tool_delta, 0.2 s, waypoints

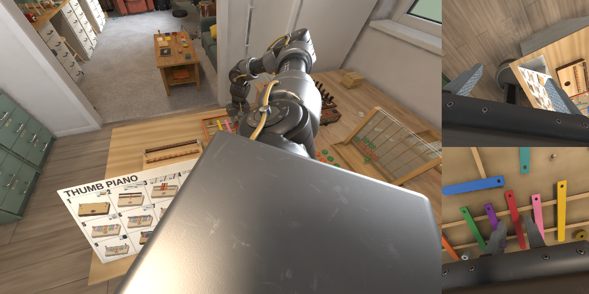R 86 640 671, 0 100 0, -96 0 -27, 33. L -568 220 59, 0 100 0, 41 0 91, 110. Head -66 52. Camera 1470, 0 79 62, 100 0 0

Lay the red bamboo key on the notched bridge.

R502500510500500499492 L500500500 E501500
